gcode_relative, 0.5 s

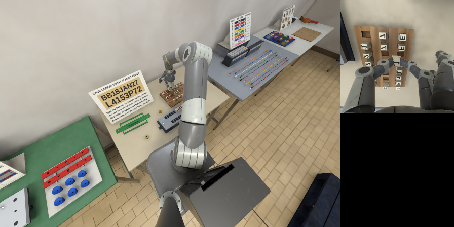R 672 -253 102, 1 0 -100, 99 13 1, 12, tips 0 -20 175, 30 105 171, 0 15 177, -30 104 172. Base. Camera 1 122 872, 46 -26 -85, -50 -87 0

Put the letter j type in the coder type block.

G91 G1 X-99.5 Y35.2 Z11.6 A0.0 B0.0 C0.0 S0.0
M100 (thumb) 0.0 1.2 -0.3
M100 (index) 0.0 -3.3 2.0
M100 (ring) 0.0 -5.3 2.0
